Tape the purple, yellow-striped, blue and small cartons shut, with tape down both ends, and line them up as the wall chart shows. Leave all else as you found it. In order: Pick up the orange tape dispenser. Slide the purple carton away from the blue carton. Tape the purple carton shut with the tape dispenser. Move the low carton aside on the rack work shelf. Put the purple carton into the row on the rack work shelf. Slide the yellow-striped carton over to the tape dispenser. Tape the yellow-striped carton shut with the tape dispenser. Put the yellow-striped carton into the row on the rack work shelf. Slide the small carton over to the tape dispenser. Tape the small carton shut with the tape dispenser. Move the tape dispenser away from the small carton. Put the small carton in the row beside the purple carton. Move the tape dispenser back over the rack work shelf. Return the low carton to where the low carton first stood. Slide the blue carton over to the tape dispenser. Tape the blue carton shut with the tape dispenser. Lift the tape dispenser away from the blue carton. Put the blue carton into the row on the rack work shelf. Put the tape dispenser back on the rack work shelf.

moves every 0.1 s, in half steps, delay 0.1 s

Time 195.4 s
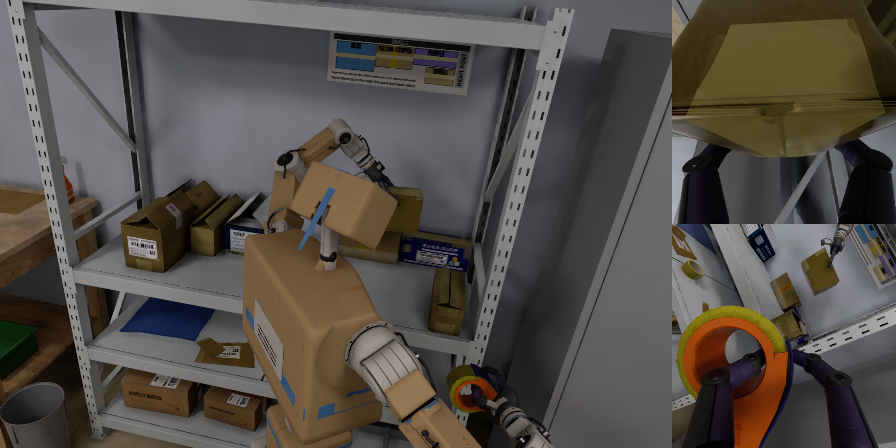C525 R614719488482509598548414517020t500477646i500513646e586695378 L569657638571570494508500600097t500558646i500445647e478631616

B529480466
B524484471
B518488479
B511493487
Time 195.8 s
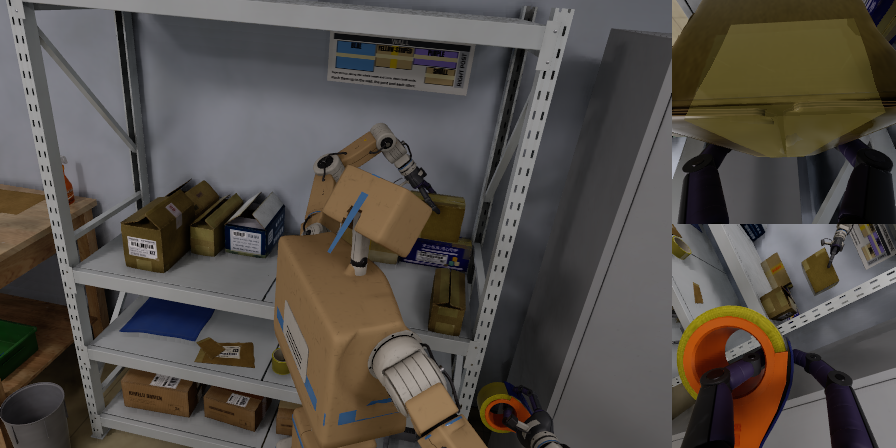C525 R629719473493509599550414512020t500477646i500513646e590695367 L600657627570570487519500598097t500558646i500445647e507631615

B505499495
B506509499
B511520501
B515526501
